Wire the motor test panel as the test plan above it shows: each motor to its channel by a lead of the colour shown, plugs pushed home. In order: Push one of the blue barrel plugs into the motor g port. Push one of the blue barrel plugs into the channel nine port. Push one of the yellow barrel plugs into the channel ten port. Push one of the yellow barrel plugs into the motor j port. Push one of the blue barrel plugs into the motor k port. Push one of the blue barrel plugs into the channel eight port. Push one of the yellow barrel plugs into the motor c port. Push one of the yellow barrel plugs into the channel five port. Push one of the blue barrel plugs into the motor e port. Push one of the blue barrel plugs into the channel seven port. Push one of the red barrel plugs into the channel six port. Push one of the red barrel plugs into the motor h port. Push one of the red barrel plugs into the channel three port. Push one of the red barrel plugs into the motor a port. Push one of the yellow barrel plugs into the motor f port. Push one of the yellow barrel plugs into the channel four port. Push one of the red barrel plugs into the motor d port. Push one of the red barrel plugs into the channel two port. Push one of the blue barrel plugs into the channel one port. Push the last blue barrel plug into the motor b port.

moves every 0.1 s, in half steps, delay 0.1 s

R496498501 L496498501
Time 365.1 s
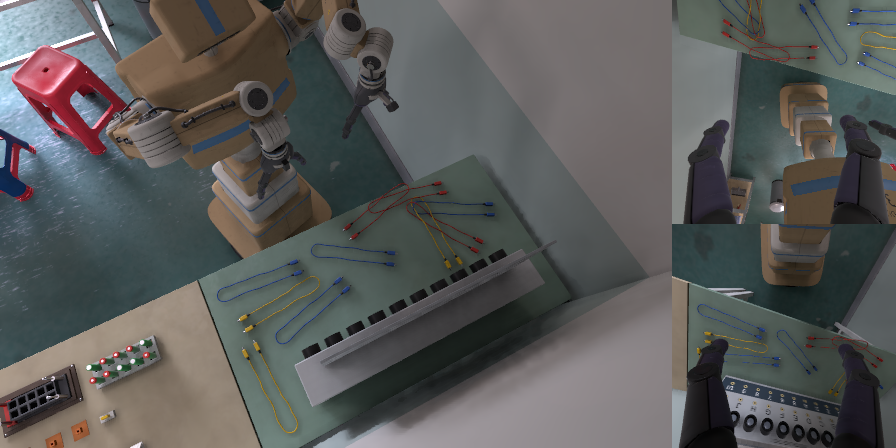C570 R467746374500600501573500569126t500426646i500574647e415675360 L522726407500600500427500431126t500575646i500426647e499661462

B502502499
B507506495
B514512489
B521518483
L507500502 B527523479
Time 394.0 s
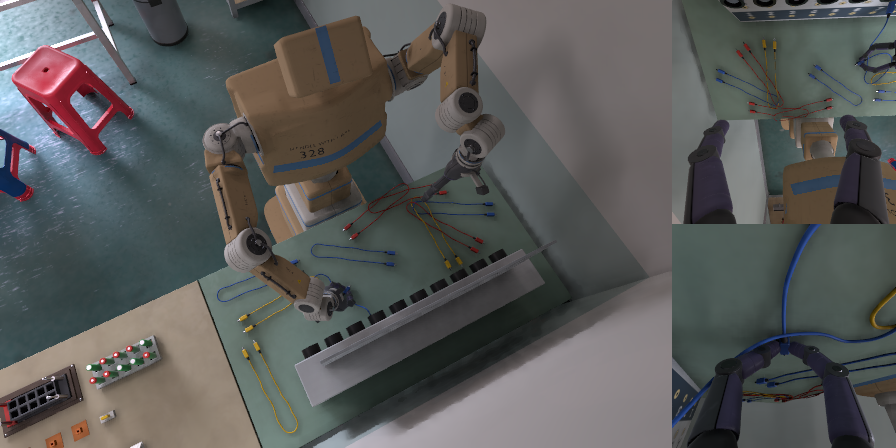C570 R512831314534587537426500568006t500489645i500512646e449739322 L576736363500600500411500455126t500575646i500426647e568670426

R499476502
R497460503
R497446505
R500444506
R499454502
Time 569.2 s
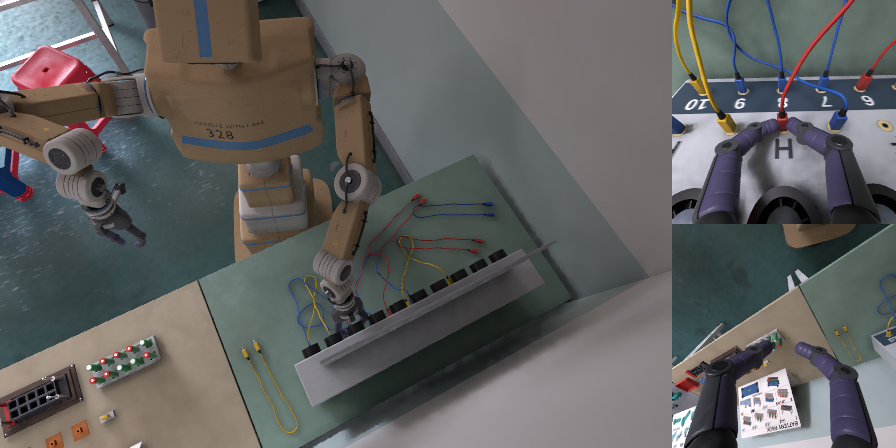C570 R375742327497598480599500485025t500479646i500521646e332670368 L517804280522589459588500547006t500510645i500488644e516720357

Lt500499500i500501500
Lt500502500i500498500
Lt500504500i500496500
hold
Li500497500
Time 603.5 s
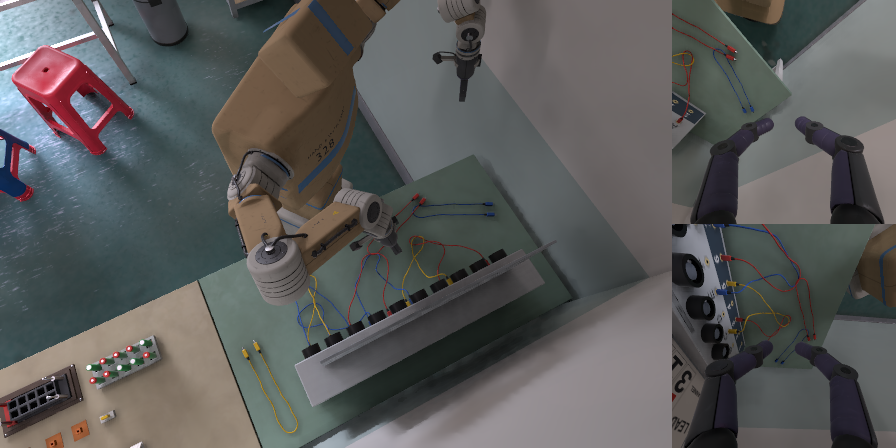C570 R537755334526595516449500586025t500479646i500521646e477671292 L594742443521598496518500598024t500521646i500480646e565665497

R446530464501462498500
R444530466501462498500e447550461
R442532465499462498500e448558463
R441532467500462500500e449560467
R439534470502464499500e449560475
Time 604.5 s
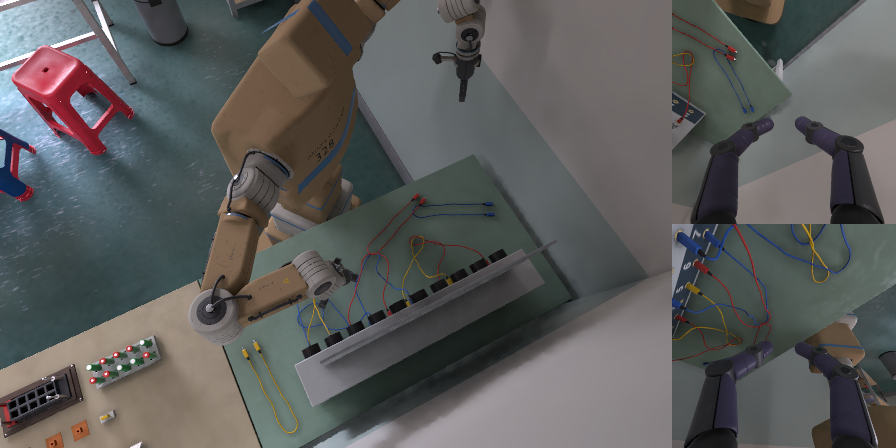C570 R503775318512593533406500533025t500479646i500521646e445700277 L594742443521598496518500598024t500521646i500480646e565665497

R411544482502462499500
R409548480502462499500
R413550473500462500500
R419548465501464502500
R434542459501470502500
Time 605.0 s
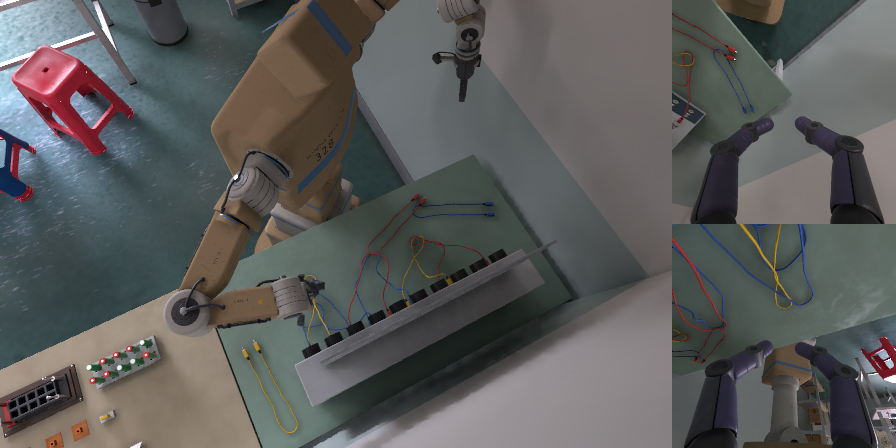C570 R479788311501592538400501500025t500479646i500521646e428714280 L594742443521598496518500598024t500521646i500480646e565665497

R444538452499474502500
R450534448498476501500
R444536437498474501500
R440540428500472500500
R438540428501470502500
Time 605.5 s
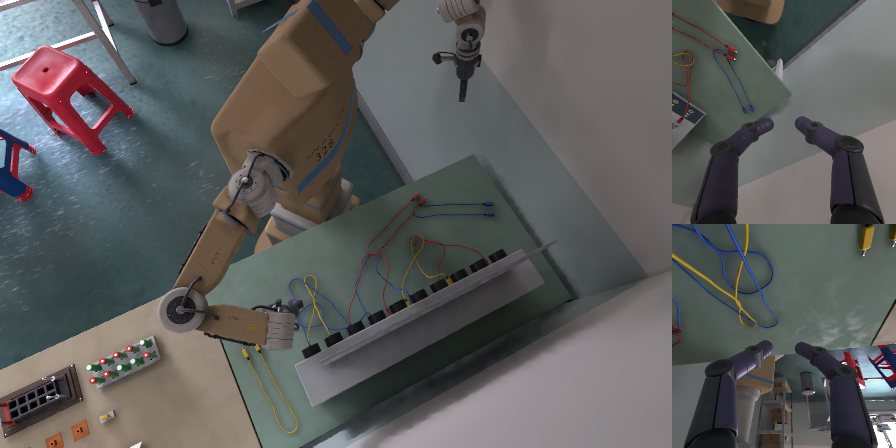C570 R464799296491592539403500476025t500479646i500521646e423715282 L594742443521598496518500598024t500521646i500480646e565665497

R442540429498470501500
R445542431498472501500
R442544429498472501500
R445548431498472501500
R454550441498476501500
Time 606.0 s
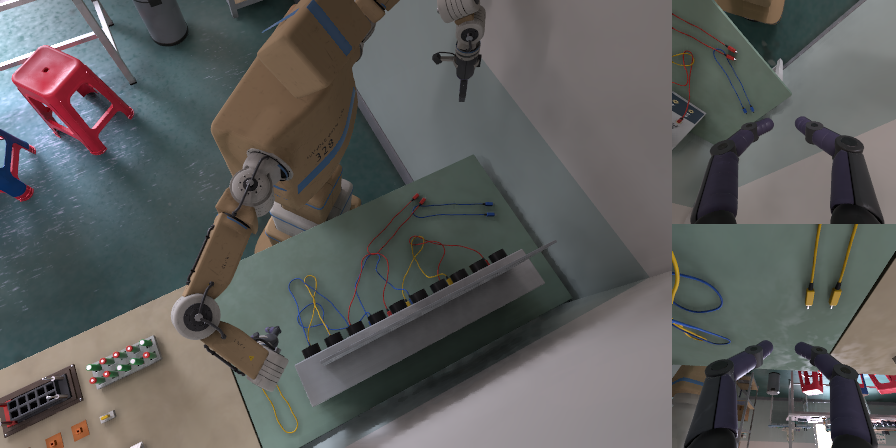C570 R447811276481591537412501452025t500479646i500521646e429716280 L594742442521598496518500598024t500521646i500480646e565665497

R472548462498486501500e541528490
R491540482
R499522496
hold
R501498502498498501500
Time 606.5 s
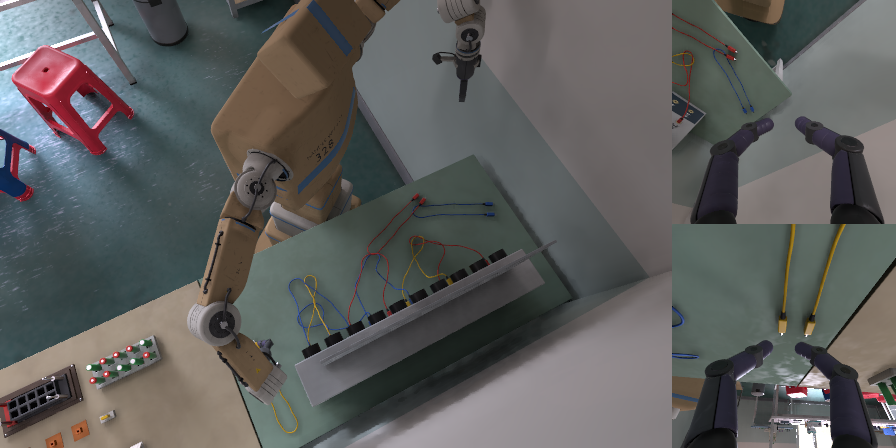C570 R442821269477591536417501444025t500479646i500521646e438721278 L594742442521598496518500598024t500521646i500480646e565665497

hold
hold
R499496502
hold
R499506504500502500500
R502518506500504500500
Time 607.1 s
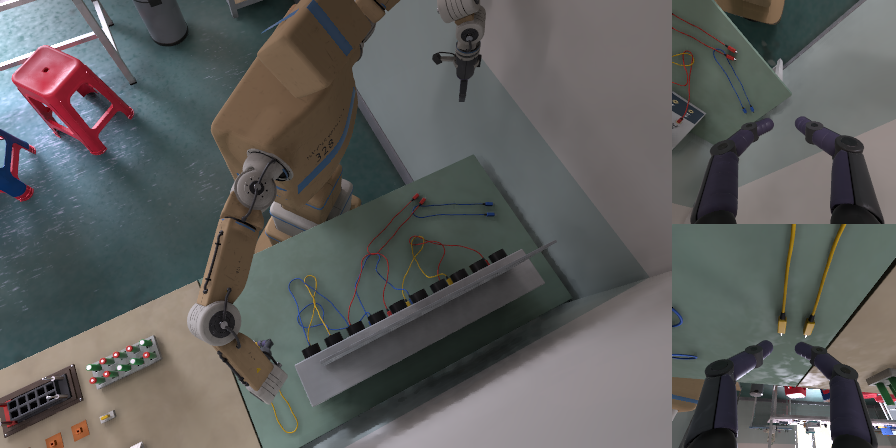C570 R442821269477591535417500444025t500479646i500521646e438721278 L594742442521598496518500598024t500521646i500480646e565665497

R502528506500504500500
R504532505499504498500
R503530503498504499500
R502528506498504501500
R499516504
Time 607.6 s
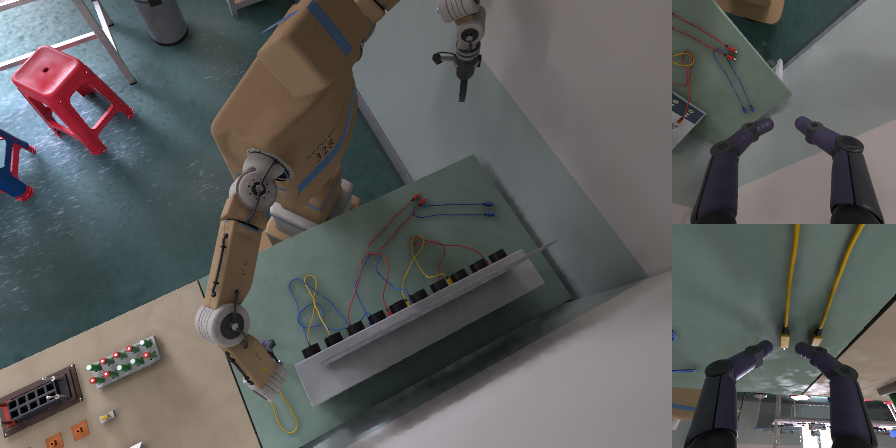C570 R443829270478591536415501447025t500479646i500521646e441725277 L594742442521598496518500598024t500521646i500480646e565665497

hold
hold
hold
Rt500505500i500495500
hold
hold
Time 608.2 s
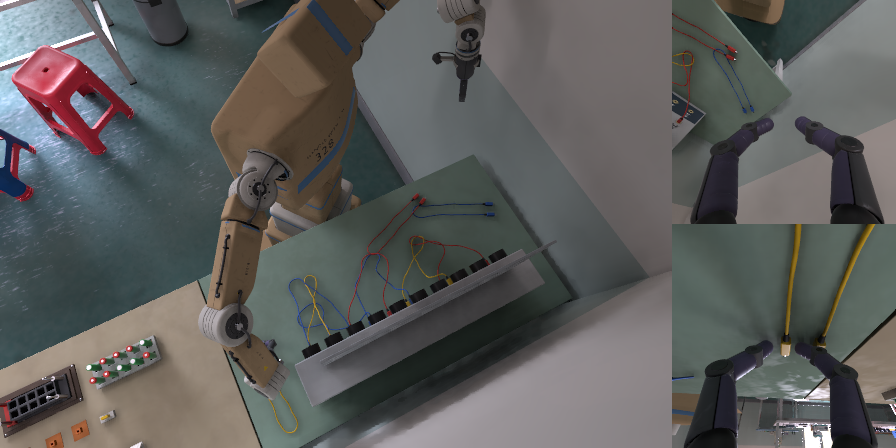C570 R443831270478591536415500448024t500479646i500520646e443727277 L594742443521598496518500598024t500521646i500480646e565665497

Rt500506500i500495500
Ri500495500
Rt500506500i500495500
R496498501t500506500i500495500
R496496501t500506499i500498500
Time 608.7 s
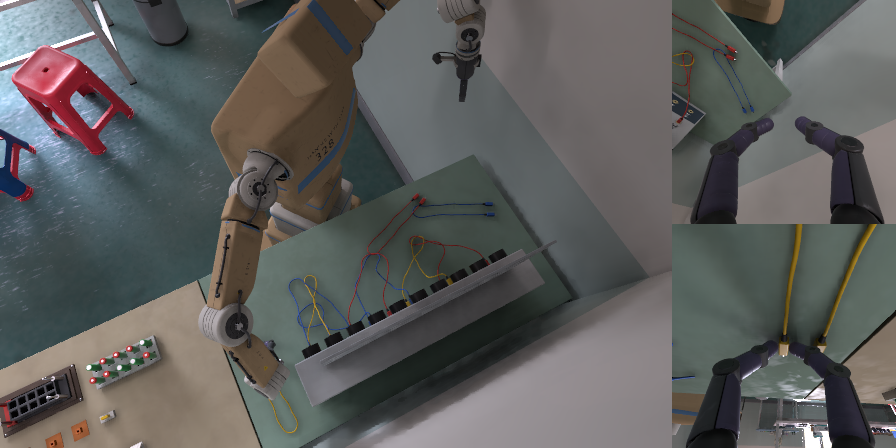C570 R443831270478591536415500448011t500485647i500513647e443727277 L594742443521598496518500598024t500521646i500480646e565665497

Rt500508496i500488495
R499496502t500518490i500473485
R499490502t500519490i500470483
R501476502t500512494i500480490
R501462502t500511495
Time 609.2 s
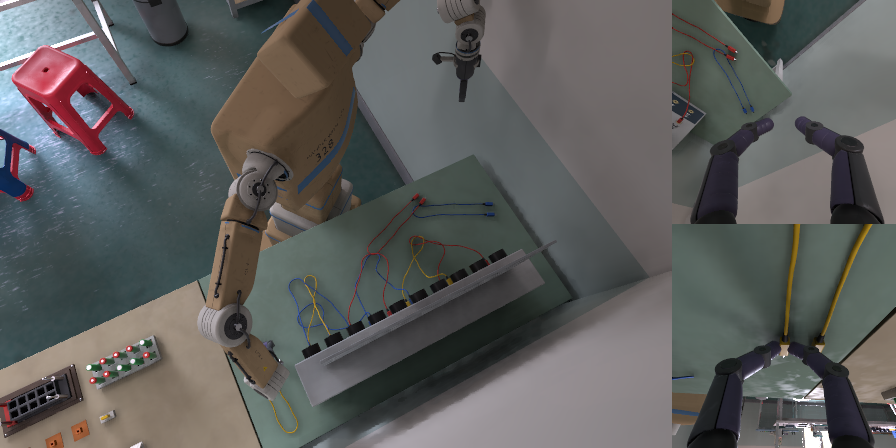C570 R443831270478591536415500448006t500489646i500511646e442726277 L594742442521598496518500598024t500521646i500480646e565665497

R499448502
R497444505
R497452505t500515493i500476488
R497466505t500518491i500472485
R499482504t500519490i500470483
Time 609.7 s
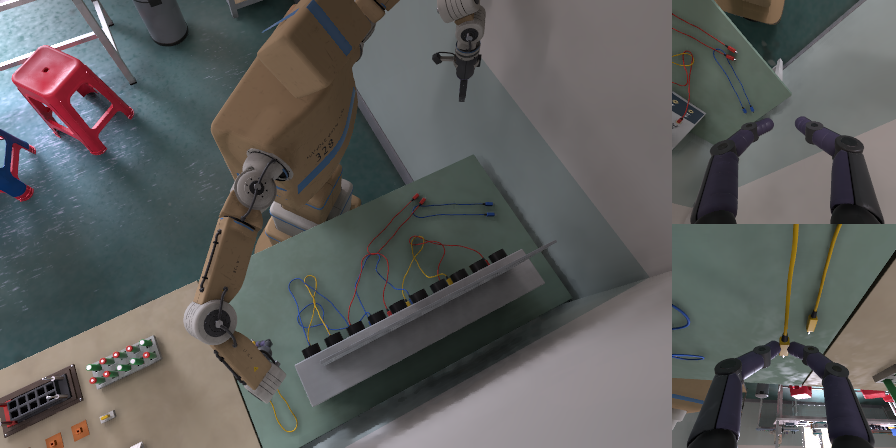C570 R443819270478591535415500448006t500488646i500511646e435720278 L594742443521598496518500598024t500521646i500480646e565665497

Rt500513494i500479489
Rt500511495i500481491
hold
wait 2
R501496504
R504496507
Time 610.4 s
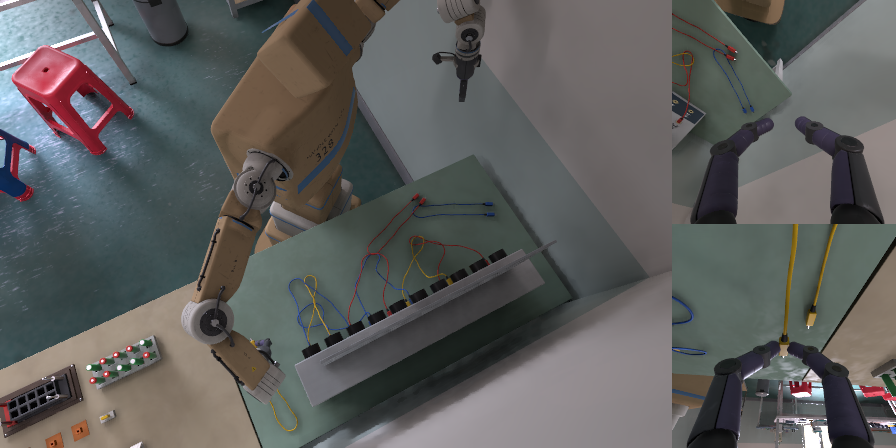C570 R443817270478591536415500448007t500488646i500511646e435719278 L594742443521598496518500598024t500521646i500480646e565665497

hold
hold
Rt500507497i500486494
Rt500520490i500481487
hold
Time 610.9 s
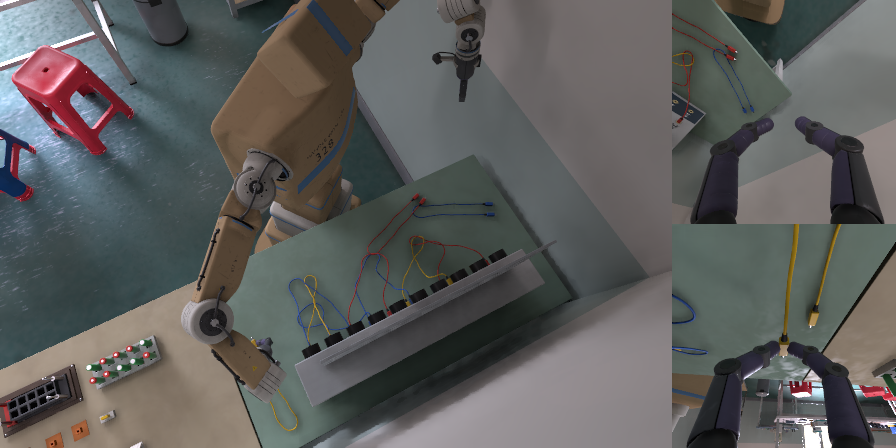C570 R443817271478591536415500448007t500488646i500511646e435719278 L594742442521598496518500598024t500521646i500480646e565665497

hold
Rt500517492i500478488
Ri500477488
hold
hold
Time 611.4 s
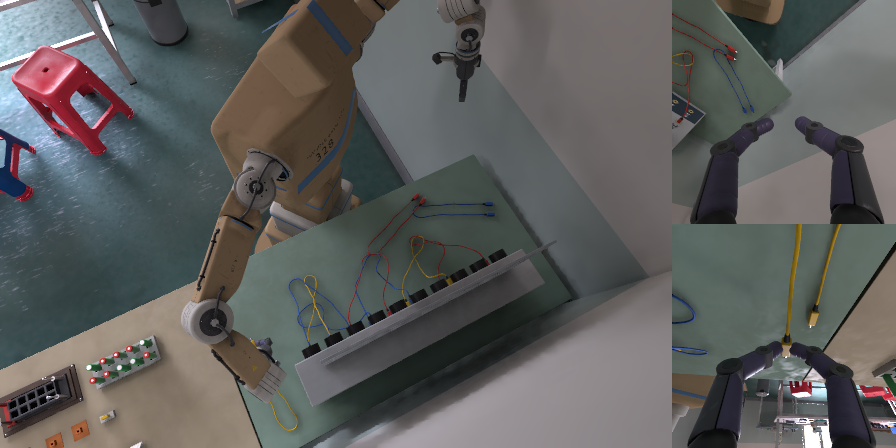C570 R443817271478591536415500448006t500491645i500514645e435719278 L594742442521598496518500598024t500521646i500480646e565665497

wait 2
R497472505492500494500
R498448507482502489500
R502432514475508486500
R506430521476516488500
R513444532483526490500e444470535 Le501500496
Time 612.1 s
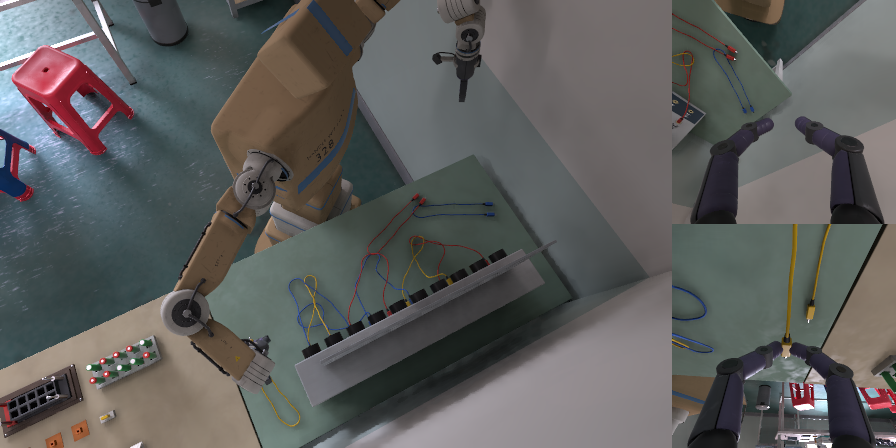C570 R444808271485596525414500450006t500491645i500514645e421713283 L594742442521598496518500598024t500521646i500480646e565665497

R522460539492534494500e464470525
R525474545499538498500e485476513
R528480546500540500500
R527484542500538500500
R528484540501538498500
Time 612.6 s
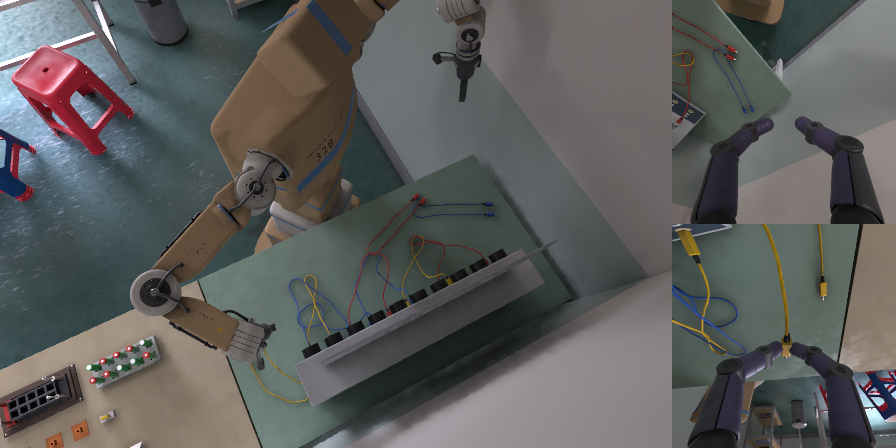C570 R450799281495598519403500478006t500491645i500514645e411707290 L594742442521598496518500598024t500521646i500480646e565664496

R530484537501540498500
R530486531500538500500
R532488526500538500500
R534490524502538499500
R537492520502538499500
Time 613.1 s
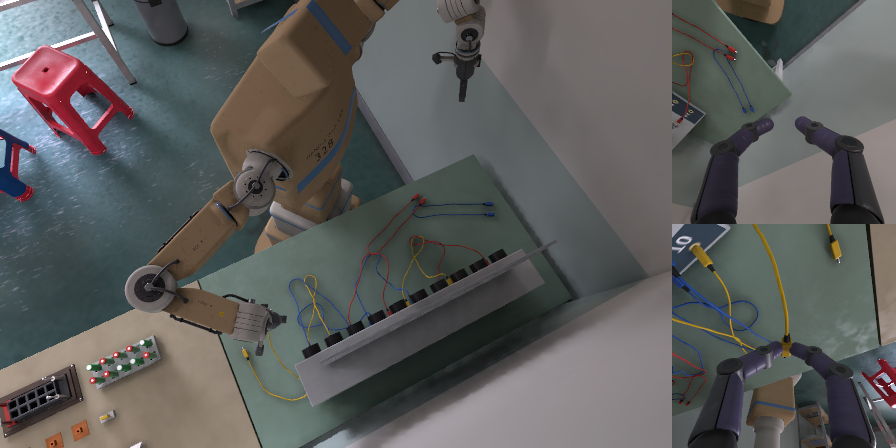C570 R458796290503598519401500513006t500491645i500514645e410706291 L594742443521598496518500598024t500521646i500480646e565664497

R542494517500538500500
R541494513500538500500
R539494512499538498500
R541496511499538498500
R542498509500538500500
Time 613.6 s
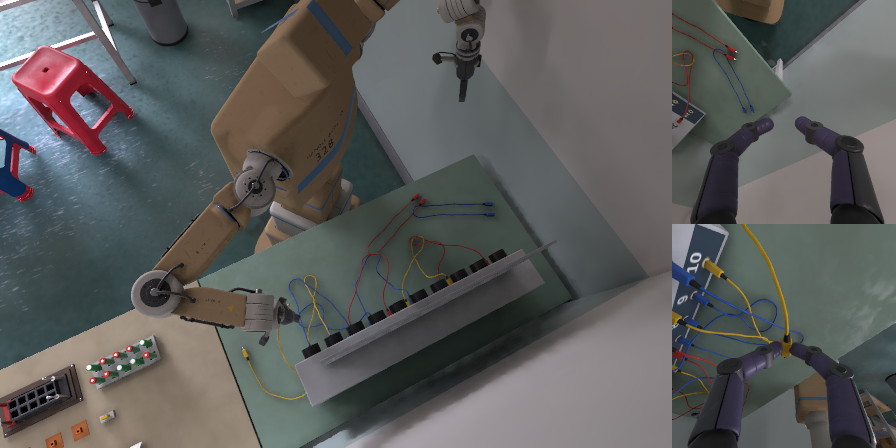C570 R469795293509598517412500547006t500491645i500514645e413708289 L594742442521598496518500598024t500521646i500480646e565664497

R542498509502538499500
R542500509499538498500
R545500510500538500500
R542498509500538500500
R542496509500538500500
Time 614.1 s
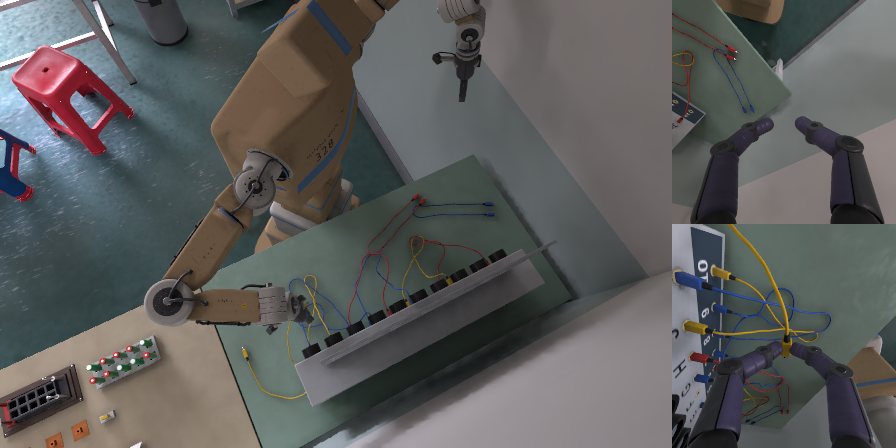C570 R481795295515598513433500575006t500491645i500514645e420710284 L594742443521598496518500598024t500521646i500480646e565664497

R544496508500538500500
R545496506499538498500
R544496508499538498500
R541496511500538500500
R541496511500538500500
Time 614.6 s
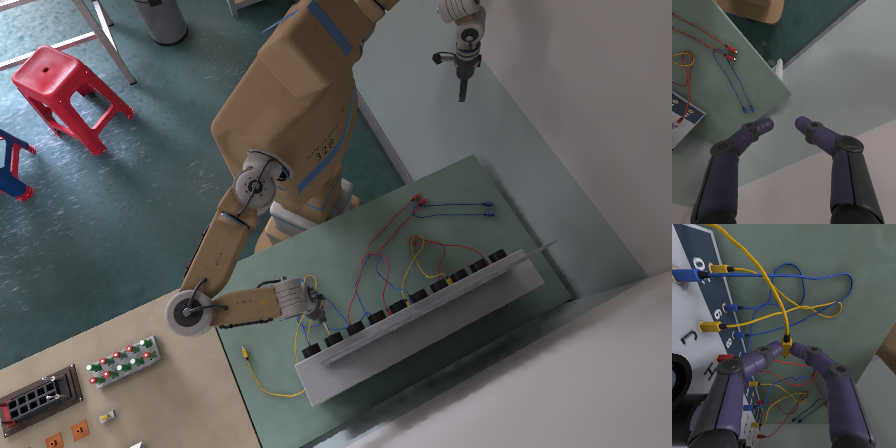C570 R493795296519598507463500593006t500491645i500514645e429714280 L594742443521598496518500598024t500521646i500480646e565664497

R542496509498538501500
R540496509498538501500
R541496513500540500500e565508487
R540496516500540500500e566502489
R540496517500538500500e571494492
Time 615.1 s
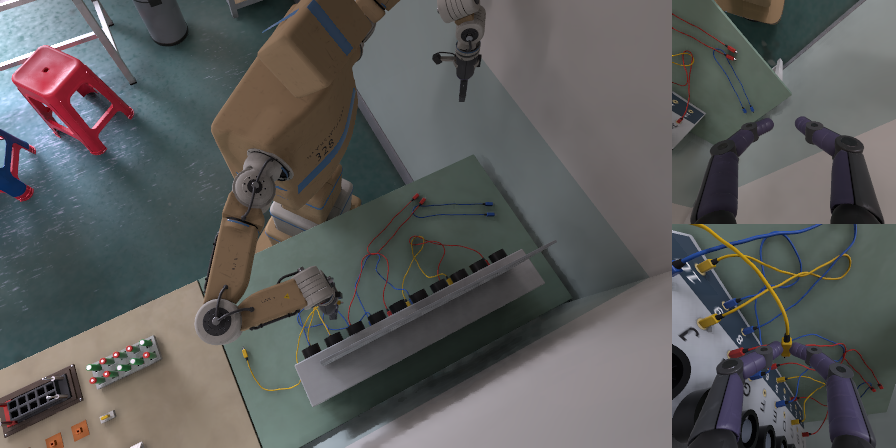C570 R504795299520598500498500600006t500491645i500514645e444717276 L594742443521598496518500598024t500521646i500480646e565665497

R541496519500538500500e576486495
R540496517500538500500e575484499
R539494518500538500500e576478503
R537496520499538498500e577474507
R537496520497538497500e577472513 Le501500498
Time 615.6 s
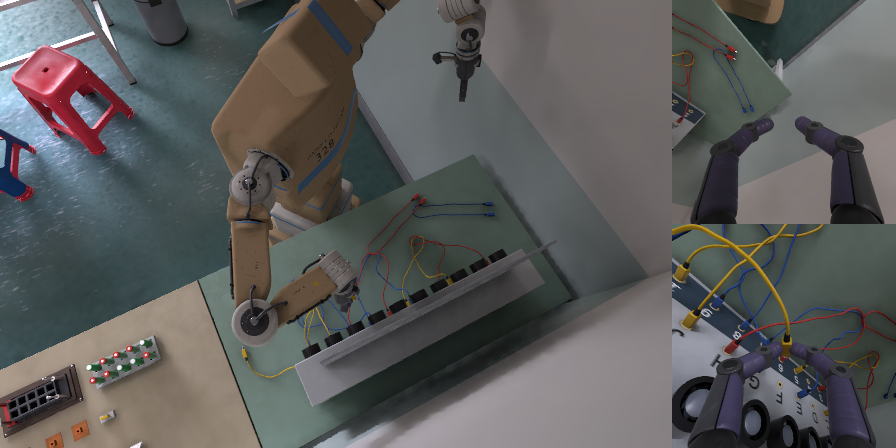C570 R515795303518598494532500595006t500491645i500514645e463714276 L594742443521598496518500598024t500521646i500480646e565664497

R537498519497538497500e578472519
R537500520497540497500e582466526
R537498520497538497500e577462530
R537496520496538495500e578464538
R535496519496538495500e572470542
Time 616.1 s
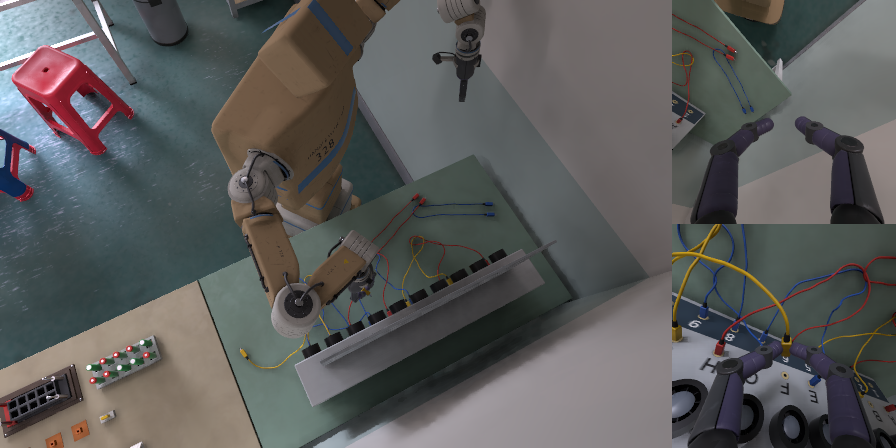C570 R525795307517597485563501577006t500491645i500514645e484705281 L594742443521598496518500598024t500521646i500480646e565664497

R537500519494538495500e575472549
R539504512494538493500e566480548
R540510501491536492500e556496542
R537520483489528491500
R533530470487518491500
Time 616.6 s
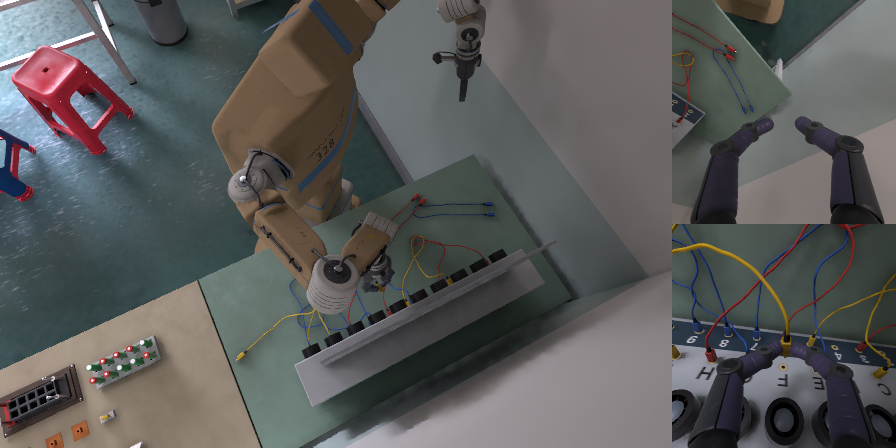C570 R536796310515595474586500551006t500491645i500514645e501699293 L594742443521598496518500598024t500521646i500480646e565664497

R525532464488508493500
R517528466490502495500
R508516479493498496500
hold
hold
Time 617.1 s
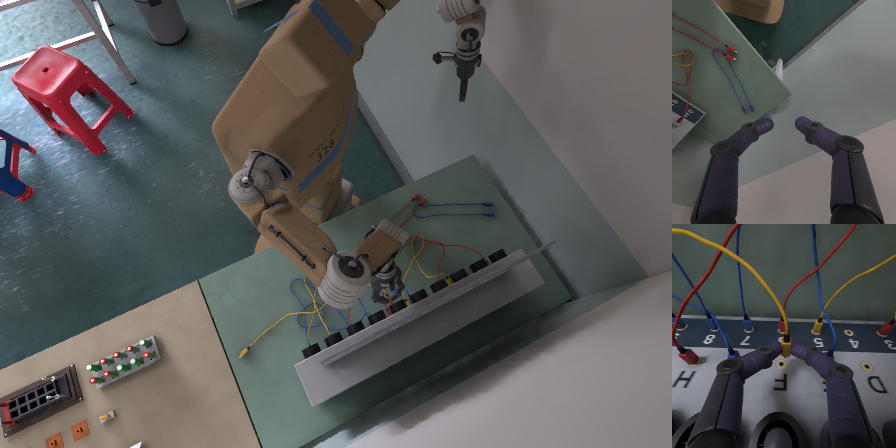C570 R543804302518591464590500544006t500491645i500514645e506706296 L594742443521598496518500598024t500521646i500480646e565664497

hold
hold
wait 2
R496500499
hold
hold
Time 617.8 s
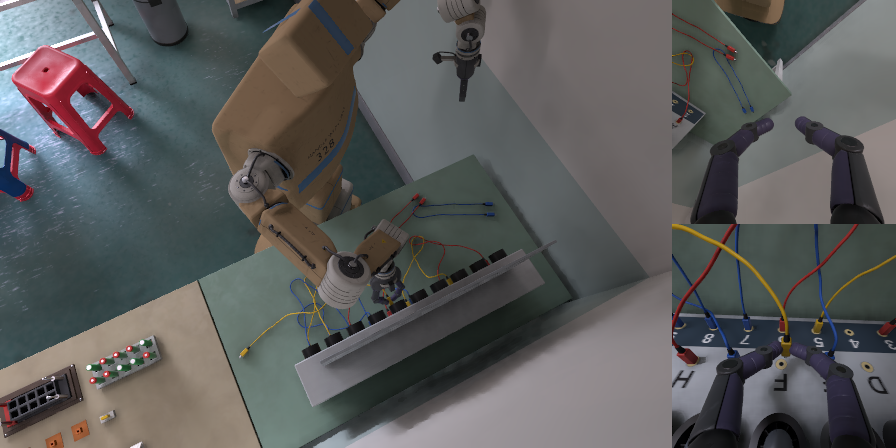C570 R543804302518591463590500544006t500491645i500514645e506706296 L594742443521598496518500598024t500521646i500480646e565664497

hold
R502498485500502500500
R504500472
R506500469
R505500474
R505500480
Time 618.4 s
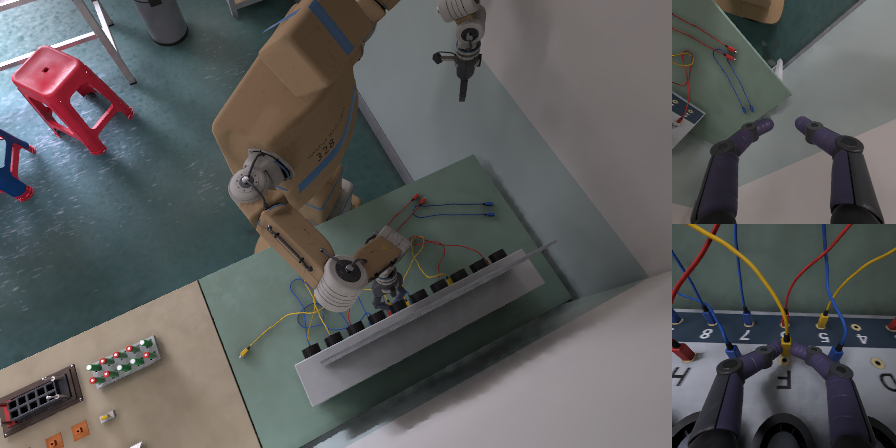C570 R544805298518591463590500544006t500491645i500514645e504706294 L594742443521598496518500598024t500521646i500480646e565664497

R505500482499502498500
R507500479
R508500477
hold
R502502487
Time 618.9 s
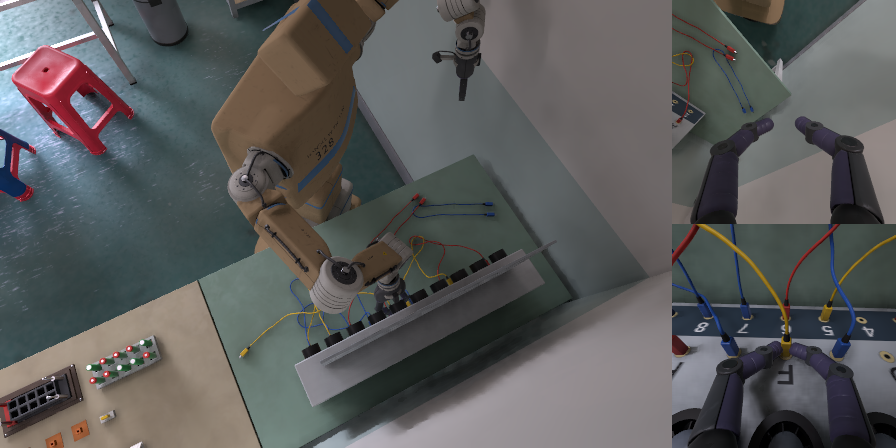C570 R545805294518591463590500543006t500491645i500513644e502707293 L594742443521598496518500598024t500521646i500480646e565664497

R500502492
R498500494
R498500494
R498500494
hold
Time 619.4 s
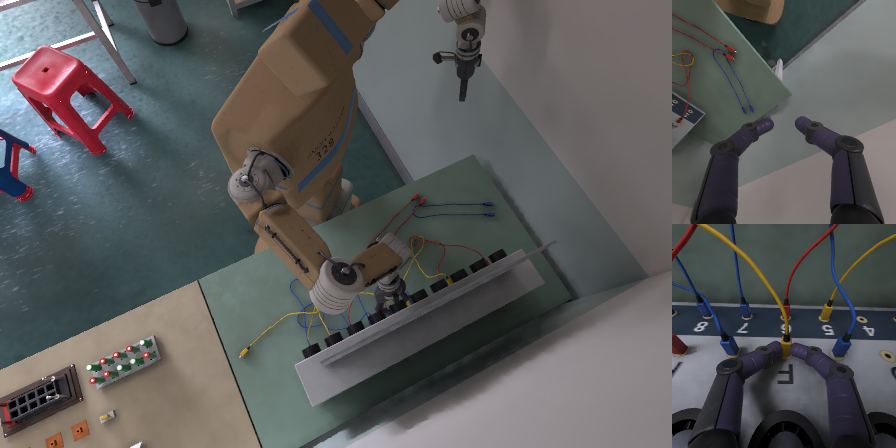C570 R545805294518591463590500543006t500491645i500513644e502707293 L594743443521598496518500598024t500521646i500480646e565664496

hold
Rt500508496i500488495
Rt500501500i500499500
Rt500498500i500502500
Rt500496500i500504500
Rt500496500
